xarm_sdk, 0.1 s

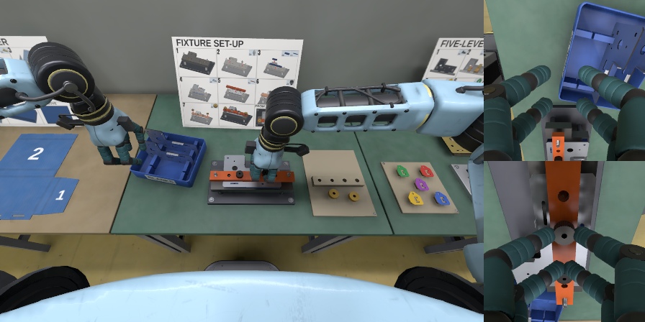R 379 -47 111, 0 12 -99, -100 0 0, 15, tips 18 -15 131, 19 16 131, -19 6 128, -19 -7 128. L 393 272 178, 1 0 -100, 100 0 1, 25, tips 19 20 131, 19 -20 131, -19 -20 131, -19 21 131. Base. Head 0 58. Camera 122 1 581, 53 0 -85, 0 -100 0
right.set_servo_cartesian([379.0, -46.6, 111.1, 179.9, 7.0, -90.3])
right.set_gripper_position(113)
right.move_thumb(18.4, -15.4, 130.5)
right.move_index(18.6, 15.7, 130.7)
right.move_middle(-18.6, 6.3, 127.7)
right.move_ring(-18.6, -6.7, 127.6)
left.set_servo_cartesian([392.6, 272.3, 178.0, 179.6, 0.1, 89.9])
left.set_gripper_position(188)
left.move_thumb(18.6, 20.5, 131.4)
left.move_index(18.6, -20.5, 131.5)
left.move_middle(-18.6, -20.1, 131.4)
left.move_ring(-18.6, 20.6, 131.3)
base.move(0.0, 0.0, 0.0)
head.move(0.1, 58.2)

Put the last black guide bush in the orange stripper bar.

right.set_servo_cartesian([379.0, -46.9, 103.5, 179.9, 7.0, -90.3])
right.set_gripper_position(0)
right.move_thumb(18.4, -7.0, 127.8)
right.move_index(18.6, 3.4, 125.9)
right.move_middle(-18.6, 2.5, 126.7)
right.move_ring(-18.6, -3.0, 126.5)
left.set_servo_cartesian([392.6, 272.5, 177.9, 179.6, 0.1, 89.9])
left.set_gripper_position(190)
left.move_index(18.6, -21.2, 131.2)
left.move_middle(-18.6, -20.0, 131.5)
left.move_ring(-18.6, 20.6, 131.4)
base.move(-0.1, -0.1, 0.0)
